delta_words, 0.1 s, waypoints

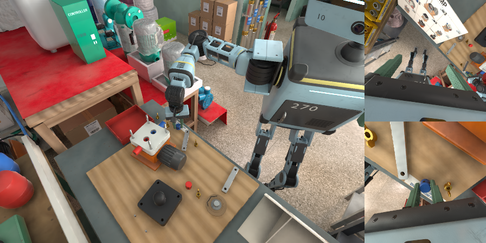R -47 739 642, 1 100 -1, -99 1 -11, 24. L 414 293 242, 0 100 0, -96 0 28, 110. Base. Camera 772, -3 74 67, 100 3 0

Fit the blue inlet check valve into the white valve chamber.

R up 13 tipaway 0 close 24 L up 1 tipaway 0 B500500500
